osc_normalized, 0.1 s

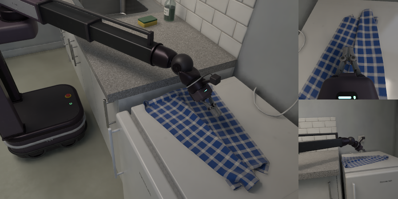R 596 -1065 938, 29 -76 -58, -95 -31 -8, 0. Camera 152 -1450 1473, 34 67 -66, 90 -43 3

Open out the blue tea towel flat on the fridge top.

[0.005, -0.003, -0.001, 0.007, 0.016, 0.013, 0.99]
